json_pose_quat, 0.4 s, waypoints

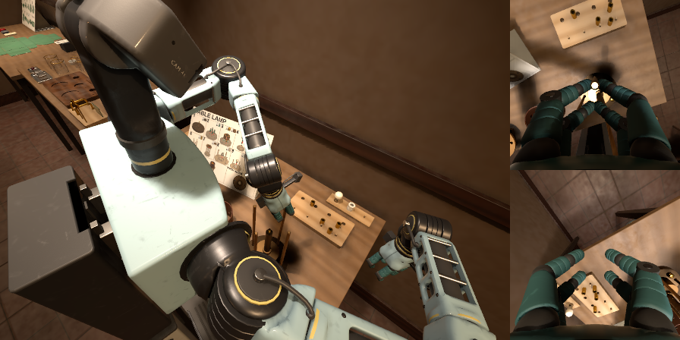R 481 -328 189, 0 0 -100, -96 29 0, 28, tips 18 -22 131, 19 22 131, -19 22 131, -19 -22 131. L 328 -43 262, 31 -3 -95, -12 -99 0, 4, tips 19 10 130, 19 -10 130, -19 -6 130, -19 4 130. Base. Camera 22 -312 857, 42 55 -72, 81 -59 2
{"right": {"position": [0.481, -0.328, 0.189], "rotation": [0.002, -0.596, 0.803, 0.002], "gripper": 0.028, "thumb": [0.018, -0.022, 0.131], "index": [0.019, 0.022, 0.131], "middle": [-0.019, 0.022, 0.131], "ring": [-0.019, -0.022, 0.131]}, "left": {"position": [0.328, -0.043, 0.262], "rotation": [0.008, 0.986, -0.058, 0.157], "gripper": 0.004, "thumb": [0.019, 0.010, 0.130], "index": [0.019, -0.010, 0.130], "middle": [-0.019, -0.006, 0.130], "ring": [-0.019, 0.004, 0.130]}, "base": [0.000, 0.000, 0.000]}

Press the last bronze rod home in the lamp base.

{"right": {"position": [0.480, -0.328, 0.190], "gripper": 0.027, "ring": [-0.019, -0.021, 0.130]}, "left": {"position": [0.327, -0.044, 0.265], "gripper": 0.000, "thumb": [0.019, -0.001, 0.126], "index": [0.018, 0.009, 0.120], "middle": [-0.019, 0.011, 0.121], "ring": [-0.019, -0.013, 0.121]}}
